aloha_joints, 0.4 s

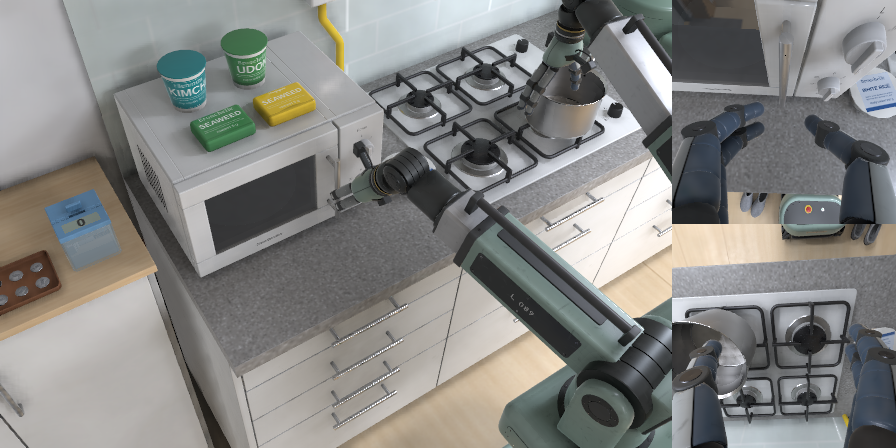R joints 7 109 191 0 -109 -97, 623 -240 1146, 0 0 -100, 0 100 0, 126, tips 0 -75 146, 12 74 147, -12 74 147. L joints 12 101 37 8 -62 77, 646 259 1092, 64 0 -77, 0 -100 0, 41, tips 0 30 145, 12 -28 146, -12 -28 146. Torso joints 680. Camera -131 779 2041, 57 -35 -74, -53 -85 -1
[0.202, 1.770, 0.037, 0.148, -1.090, 1.345, 0.33, 0.000, 0.030, 0.145, 0.012, -0.028, 0.146, -0.012, -0.028, 0.146, 0.124, 1.907, 0.191, 0.005, -1.907, -1.694, 1.00, 0.000, -0.075, 0.146, 0.012, 0.074, 0.147, -0.012, 0.074, 0.147, 0.680]

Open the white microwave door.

[0.201, 1.769, 0.036, 0.150, -1.084, 1.344, 0.38, 0.000, 0.033, 0.145, 0.012, -0.032, 0.147, -0.012, -0.032, 0.147, 0.144, 1.909, 0.192, -0.001, -1.908, -1.716, 1.00, 0.000, -0.075, 0.146, 0.012, 0.074, 0.147, -0.012, 0.074, 0.147, 0.680]
